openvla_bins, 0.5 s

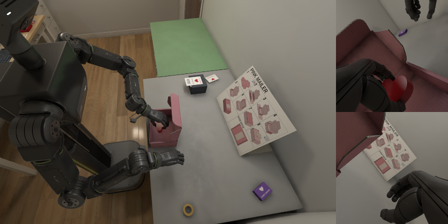R 37 221 726, 40 51 76, 86 -50 -11, 23, tips 13 22 105, 17 57 105, 3 57 105, -10 58 102, -23 59 92. L -41 80 865, 21 63 75, -95 -6 32, 42, tips 12 -14 104, 18 -66 106, 3 -71 106, -11 -63 102, -23 -64 92. Base. Camera 867, -3 -56 -83

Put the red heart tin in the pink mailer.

128 128 128 128 128 128 71 128 128 128 128 128 128 128 128 128 128 128 128 128 128 128 128 129 128 128 128 128 87 128 128 128 128 128 128 128 128 128 128 128 128 128 128 128 128 128 128
